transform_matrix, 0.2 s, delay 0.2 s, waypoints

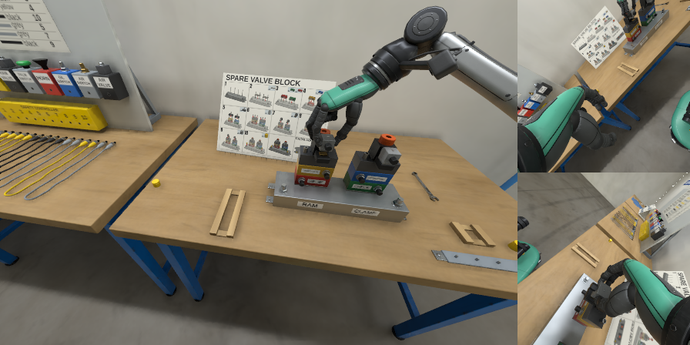R 529 -214 219, 0 1 -100, 17 98 1, 22, tips 16 29 124, 23 66 125, 6 66 124, -10 43 56, -22 42 51. L 269 329 302, -1 0 -100, -86 50 1, 55, tips 15 -12 124, 24 -81 125, 6 -82 126, -9 -40 66, -22 -39 59. Base. Camera 183 -11 429, 76 -10 -65, -11 -99 2
right matrix: -0.985 0.172 0.000 0.529 0.172 0.985 0.007 -0.214 0.001 0.007 -1.000 0.219; gripper: 0.022; thumb: 0.016 0.029 0.124; index: 0.023 0.066 0.125; middle: 0.006 0.066 0.124; ring: -0.010 0.043 0.056; little: -0.022 0.042 0.051
left matrix: -0.504 -0.864 -0.008 0.269 -0.864 0.504 0.001 0.329 0.003 0.007 -1.000 0.302; gripper: 0.055; thumb: 0.015 -0.012 0.124; index: 0.024 -0.081 0.125; middle: 0.006 -0.082 0.126; ring: -0.009 -0.040 0.066; little: -0.022 -0.039 0.059
base: 0.000 0.000 0.000

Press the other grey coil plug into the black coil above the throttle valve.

right matrix: -0.989 0.147 -0.009 0.530 0.147 0.989 0.007 -0.213 0.010 0.006 -1.000 0.214; gripper: 0.007; thumb: 0.018 0.063 0.109; index: 0.021 0.048 0.118; middle: 0.005 0.050 0.117; ring: -0.011 0.042 0.056; little: -0.021 0.042 0.051
left matrix: -0.507 -0.862 -0.003 0.269 -0.862 0.507 0.000 0.329 0.002 0.003 -1.000 0.302; thumb: 0.015 -0.011 0.124; middle: 0.006 -0.083 0.125; ring: -0.009 -0.040 0.064
